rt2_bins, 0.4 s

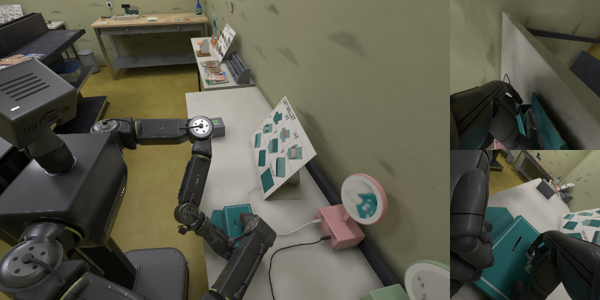R 522 -13 24, 0 1 -100, -7 100 1, 31, tips 10 9 91, 13 70 91, 5 36 63, -8 34 55, -18 33 50. L 461 -52 14, 62 27 -73, -37 93 4, 31, tips 13 -10 91, 13 -69 92, 5 -36 62, -8 -34 55, -18 -33 50. Base. Camera 428 -382 759, 5 74 -67, 100 -6 0

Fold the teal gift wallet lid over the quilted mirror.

0 128 128 128 128 128 128 151 128 128 128 128 128 128 128 128 128 128 128 128 128 128 128 128 130 128 128 128 128 157 127 128 128 128 128 128 128 128 128 128 128 128 128 128 128 128 128 128
